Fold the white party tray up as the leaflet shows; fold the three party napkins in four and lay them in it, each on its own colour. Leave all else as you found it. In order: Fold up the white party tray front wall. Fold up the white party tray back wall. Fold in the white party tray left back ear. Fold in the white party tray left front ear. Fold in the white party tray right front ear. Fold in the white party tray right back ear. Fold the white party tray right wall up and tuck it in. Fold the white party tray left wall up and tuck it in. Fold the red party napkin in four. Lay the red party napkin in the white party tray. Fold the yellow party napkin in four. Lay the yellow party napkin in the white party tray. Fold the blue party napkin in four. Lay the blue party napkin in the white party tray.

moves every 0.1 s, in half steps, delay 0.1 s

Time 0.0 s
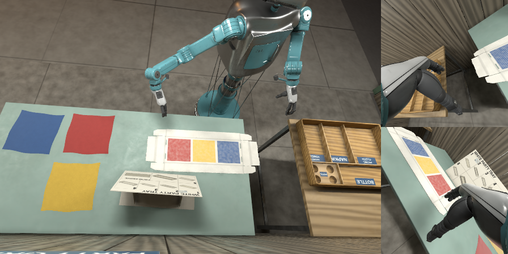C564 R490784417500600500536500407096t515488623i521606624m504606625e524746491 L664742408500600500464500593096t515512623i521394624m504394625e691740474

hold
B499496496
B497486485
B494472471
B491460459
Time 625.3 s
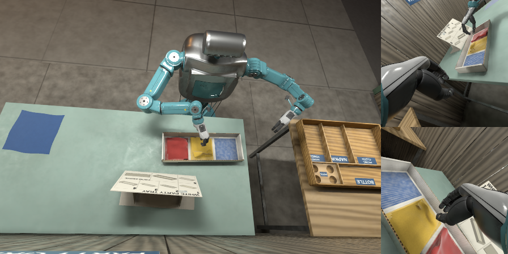C564 R552788365506598484537483409014t515532624i521561626m504561625e469760406 L662771385481596480565528571027t515474624i521432625m504432625e694768470

B494470500
B494466500
B493461500
B492457500
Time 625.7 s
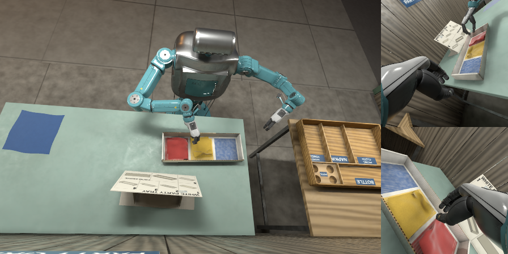C564 R538788368506598484537483409014t515532624i521561626m504561625e457760409 L648771387481596480565528571027t515474624i521432625m504432625e682768472

B491453500
B490449500
B489446500
B489443500
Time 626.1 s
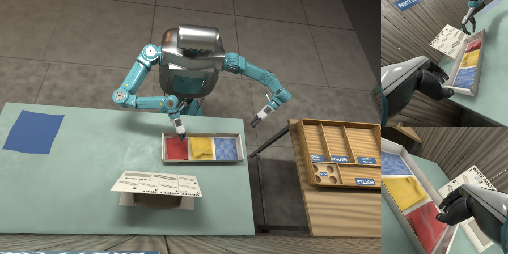C564 R517788372506598484537483409014t515532624i521561626m504561625e436760413 L627771392481596480565528571027t515474624i521432625m504432625e661768476

B489440500
B488437500
B487434500
B487432500
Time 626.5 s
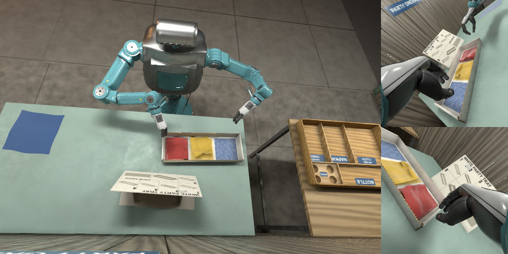C564 R490788377506598484537483409014t515532624i521561626m504561625e410760418 L600771397481596480565528571027t515474624i521432625m504432625e635768482

B487430500
B487429500
B486428500
B486428500
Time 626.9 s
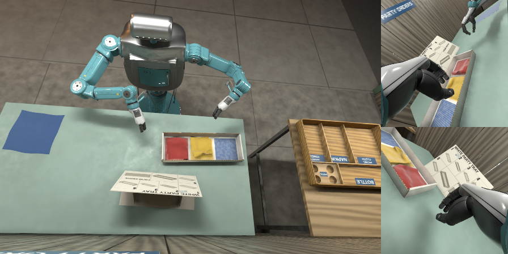C564 R459788383506598484537483409014t515532624i521561626m504561625e380760424 L569771403481596480565528571027t515474624i521432625m504432625e605768488

B486427500
B486427500
B486427500
B486428499
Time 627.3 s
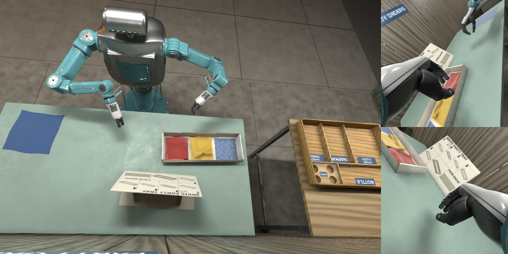C564 R427788390506598484537483409014t515532624i521561626m504561625e348760430 L537771409481596480565528571027t515474624i521432625m504432625e573768494

B487430499
B487431500
B487433500
B487435500
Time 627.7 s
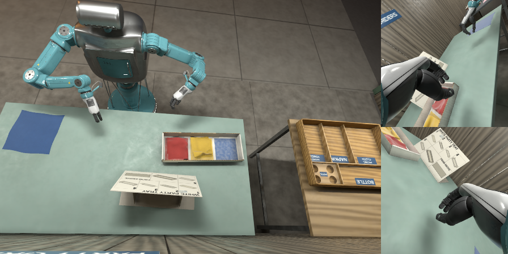C564 R396788396506598484537483409014t515532624i521561626m504561625e317760436 L507771415481596480565528571027t515474624i521432625m504432625e542768500

B488437500
B489440500
B489443500
B490446500
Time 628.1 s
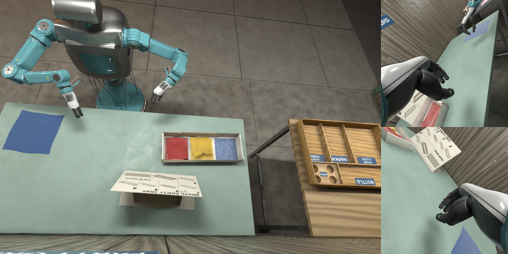C564 R369788401507598484537482409014t515532624i521561626m504561625e289760442 L479771420481596480565528571027t515474624i521432625m504432625e514768505

B491450500
B491454500
B492458500
B493463500
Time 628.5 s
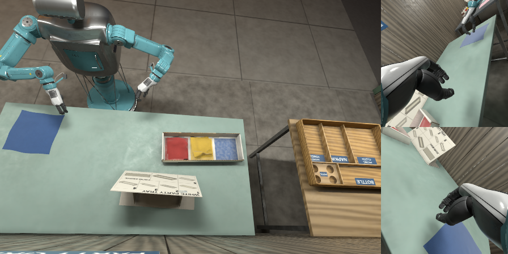C564 R348788405507598484537483409014t515532624i521561626m504561625e267760446 L458771425481596480565528571027t515474624i521432625m504432625e492768510

B494467500
B494471500
B495476500
B496482500
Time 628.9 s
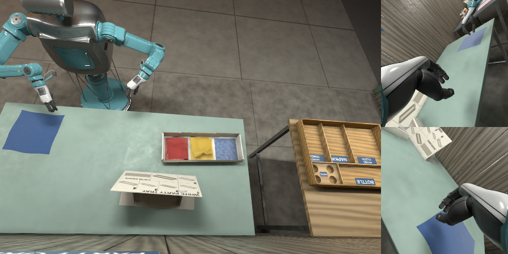C564 R334788408507598484537482409014t515532624i521561626m504561625e252760449 L444771428481596480565528571027t515474624i521432625m504432625e477768513

B498487500
B499491500
hold
hold
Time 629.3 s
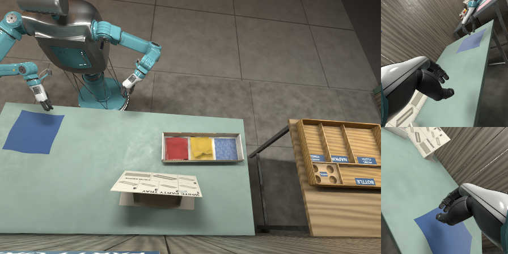C564 R329788409507598484537482409014t515532624i521561626m504561625e245760450 L439771428481596480565528571027t515474624i521432625m504432625e471768514

hold
hold
hold
hold
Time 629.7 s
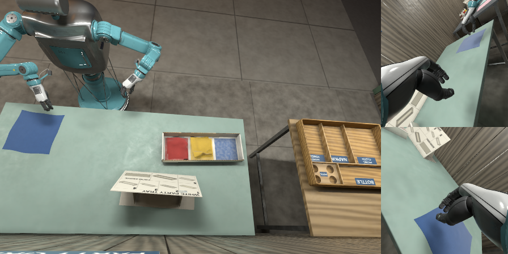C564 R329788409506598484537483409014t515532624i521561626m504561625e245760450 L439771428481596480565528571027t515474624i521432625m504432625e471768514

hold
R490500500500502498500 L482502496500496502500t500495500i500504500m500505500
R480502498500504496500 L462506490502492504500
R468506496500508494500 L440510484504486506500t500495500i500505500m500505500
R462508494500510494500 L426512482504482510500t500499500i500501500m501500500
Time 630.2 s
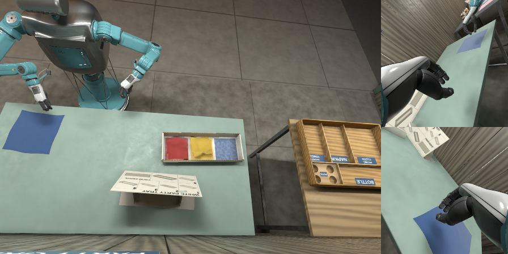C564 R327788409507598484535482408014t515532624i521561626m504561625e243760452 L435771428480596480563528573020t515471624i521435625m504436625e471768514

R458508494498512492500 L416514482502480512500t500492498i500505499m500502499
R458508494498512492500 L412514483502480510500t500499500i500502500m500502500
R460508494500510492500 L412514478502480510500t500494498i500504499m500502499
R460510492500510492500 L414518476502480510500t501488496i500508498m500505499
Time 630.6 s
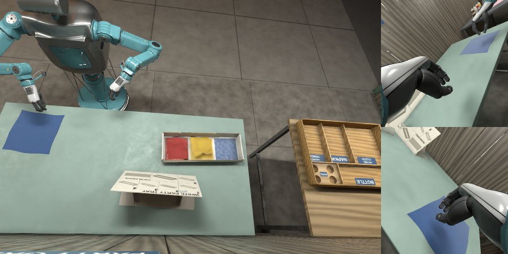C564 R319789408511598482527479406014t515532624i521561626m504561625e236762457 L419774424477595480551529581011t515465624i521440625m504438625e472764511

R464510492500510492500 L424520478502482510500t500499500i500501500m500501500e502478454
R466510494500510494500 L434520482502484510500t500496499i500503499m500502500e482540446
R468510494500510494500 L432518478502482512500t499509503i500495502m500498501e464582434
R464514494500510492500 L426522476504482510500e448590426
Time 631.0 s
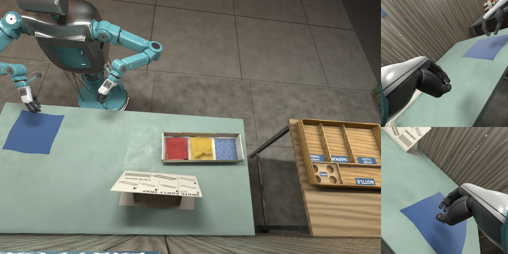C564 R311791406515597481519478404014t515532624i521561626m504561625e230763463 L402778420474594479537530588004t516461622i521443624m504441624e472760502

R462514492498510492500 L420520476504480510500
R462514494498510492500 L416522478502480510500
R464514492500512492500 L416524478502480510500
R462516492500512492500 L418526476504480510500
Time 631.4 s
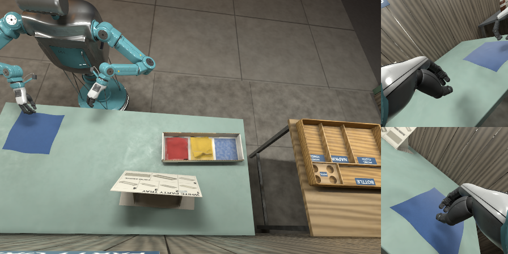C564 R304794405519596479511477403014t515532624i521561626m504561625e225764469 L386783415469593477522530593012t515467624i521440626m504440625e459778486

R462516492498512492500 L418526476504480510500
R462516492498510492500e478492526 L418524478502480510500
R462516492500508494500 L418524476502484506500
R462514490498504494500 L416526472502490504500
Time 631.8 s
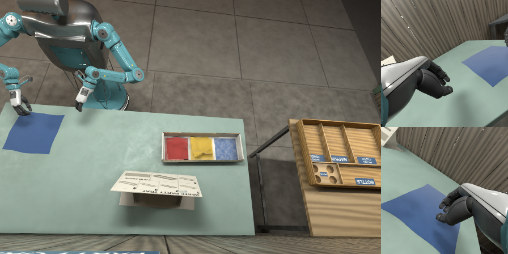C564 R296797403523595477501476403014t515532624i521561626m504561625e221764475 L368788410466591475506528596013t515467624i521440626m504439625e441791475

R460516488498500494500 L410526469500494502500
R456518486498498494500 L404528467
R458522486496498496500 L404530467500500498500e418502468
R462526488496498496500 L408534467500500496500e426496470
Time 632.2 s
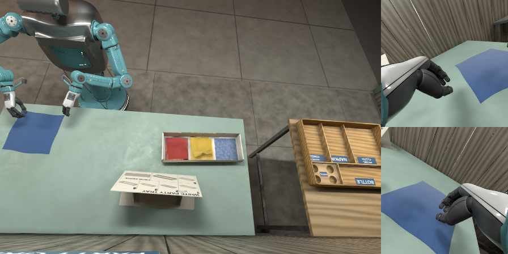C564 R288801401527593476499475403014t515532624i521561626m504561625e216762481 L349793404466590474501527596013t515467624i521439626m504439625e422796468

R472528492498500496500 L416538468e438492474
R482530496498500496500 L426540472498500498500e444494484
R492532498498500496500 L444544478e456500496
R496536500 L464550486e472508506
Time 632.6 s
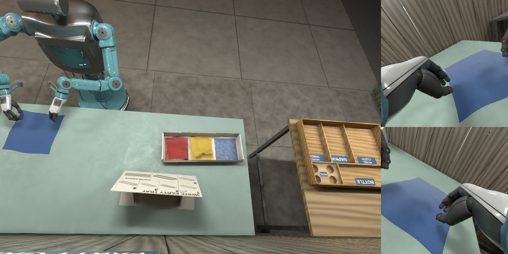C564 R282806399530592474499473404014t515532624i521561626m504561625e214761485 L331801397468591474501527596013t515467624i521439626m504439625e407795462

R498534500 L482556494500500500500e490514514
R500530500 L496554498e500514516
R500520502 L500540500
L502520500
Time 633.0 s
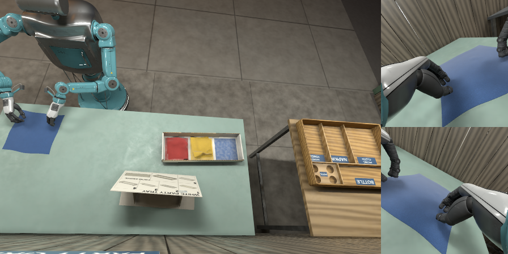C564 R281813399530591473499473404014t515532624i521561626m504561625e215764486 L326812395469591474501528596013t515467624i521439626m504439625e404797464

hold
hold
R508502504 L510504506
R516502510 L518504512
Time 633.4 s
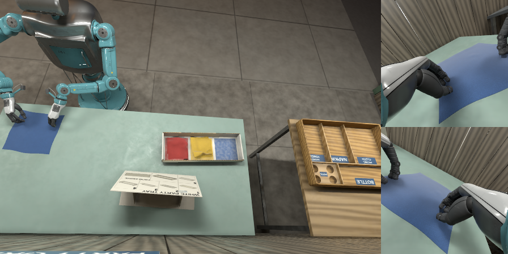C564 R281814399530591473499472404012t516534624i521561626m504561625e215765486 L326814395468591474501528596012t515467624i521439626m504439625e404797465

R530502520 L528504522
R536502526t499498501 L536504530
R540502530t499497501 L542502534t499503501
R540502530 L542502534
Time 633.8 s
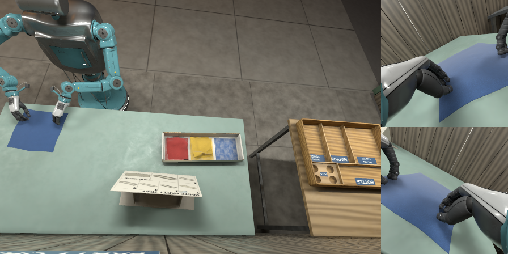C564 R287814403530591473499472404011t515535624i521561626m504561625e216767486 L332814400468591474501528596011t516465624i521439626m504439625e409799468

R540504530 L540502534t498504501
R540504530t500496501 L540502536e544504522
R542504532 L542502536e546502524
R542504532t501495501 L542504536e544502526
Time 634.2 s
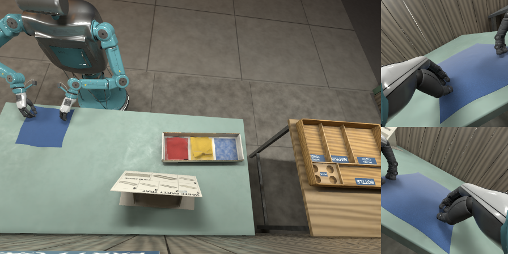C564 R295814409530591473499472404011t514535624i521561626m504561625e218771485 L340814407468591474501528596012t516466624i521439626m504439625e418801473

R542506532 L540504534e542500528
R542506530 L540502534t498504500e542498526
R542504530t500494501 L542502534
R540504528 L542500532
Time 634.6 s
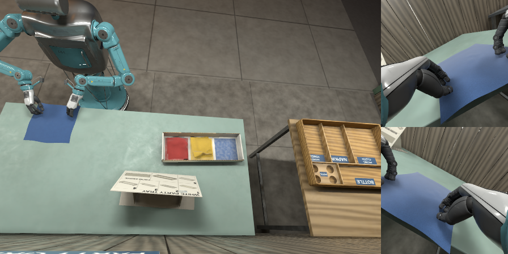C564 R304814415530591473499472404011t515535624i521561626m504561625e222776484 L349814415468591474501528596013t515467624i521439626m504439625e427801479

R534504524t500493501 L534500526
R524504518e514512490 L524502520
R514504510 L512502512t499501501
hold
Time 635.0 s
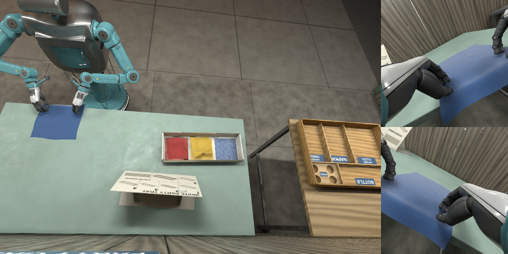C564 R310814420530591473499472404013t515533624i521561626m504561625e226780482 L355814420468591474501528596014t515468624i521439626m504439625e434800484

Rt501495502
hold
hold
hold
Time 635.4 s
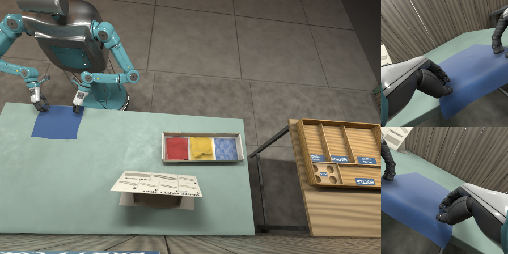C564 R310814420531591473499472404013t515533625i521561626m504561625e226780481 L355814420468591474501528596013t515468625i521439626m504439625e435800484

Rt501495501 Lt499501500
hold
hold
R500486504496498500500 L502482502496500500500
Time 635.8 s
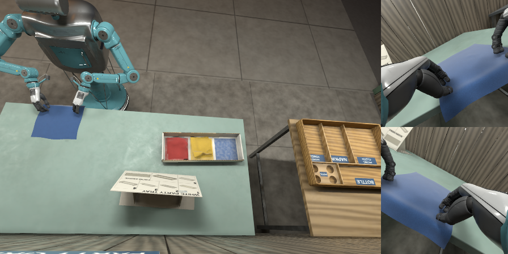C564 R310814420531591473499472404013t515533625i521561626m504561625e226780481 L355814420468591474501528596013t515467625i521439626m504439625e434800484

R498466508490498498500 L504466504488500502500
R494464514480500496500t500500499 L506464512478502504500t501500500
R492476518474498496500t499503499 L506478518474502504500t501499500
R494490514482498498500t499504499 L504490514
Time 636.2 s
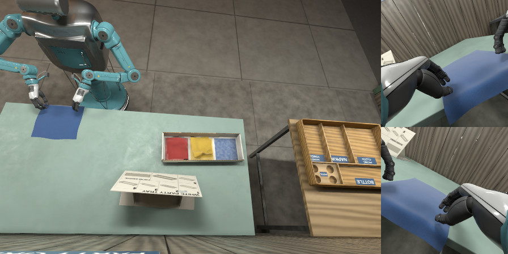C564 R309808422532588465499463407017t516529625i521561626m504561625e224779483 L356808421467588465501538593014t514468625i521439626m504439625e436800486

L502498504494500502500
hold
Rt500501500
hold
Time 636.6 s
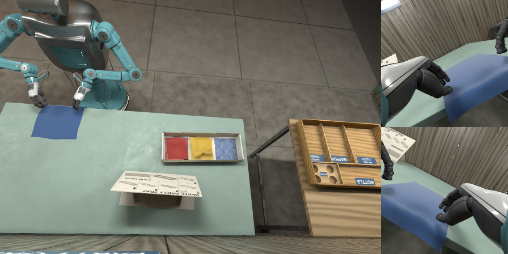C564 R309807423533586460499458409013t515532624i521561626m504561625e223779487 L356807422466585461501542591013t515467625i521439626m504439625e438801490

hold
L500500500
R502500500
hold
hold
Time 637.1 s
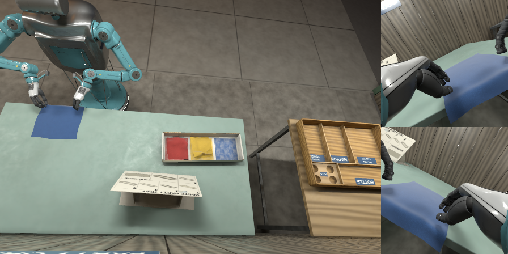C564 R309807423533586460499458409013t515533624i521561626m504561625e223780487 L356807422466585461501542591013t515467625i521439626m504439625e438801490

hold
R494500512486500498500t500495500i500505500m500505500 L506500512486500500500t500505500i500495500m500495500
R488502526470498496500t500489500i500511500m500511500 L512498526470502502500t500511500i500489500m500489500e528498552
R486502536464498496500t500484500i500516500m500515500 L512498538464502504500t500516500i500484500m500484500e534496568
R486502538464498498500t500482500i500518500m500517500 L512500538464502504500t500518500i500482500m500483501e528496572
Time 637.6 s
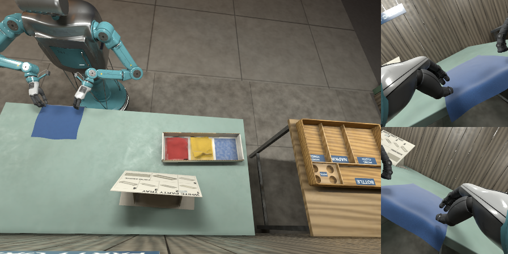C564 R308807425534581452499449414022t515529625i521565626m504566625e221780491 L358807424465581452501551586021t515471625i521435626m504435625e441801495

R486502536464498498500t500486500i500514500m500513500 L514502536464504504500t500514500i500486500m500486501
R484502536464496496500m500508500 L516504534464504504500m500492500
R486504532466496496500 L516504534466502504500
R486506532466496498500e496500526 L514508532466502504500
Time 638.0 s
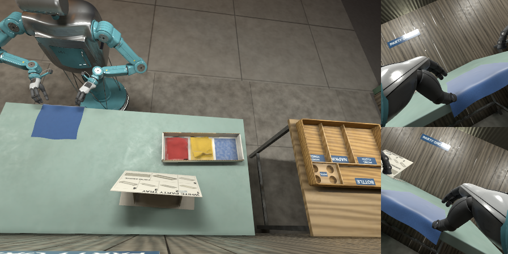C564 R305807432536565433499429430058t515511625i521584626m504583625e219781503 L361806431462565434501572570057t515489625i521417626m504417626e446799509

R486510532464498498500e500504520 L514510530464502502500
R486514532464496498500 L514514530464504500500
R486516530464496498500 L512516532464504502500
R486520528464496498500 L510520530464504502500
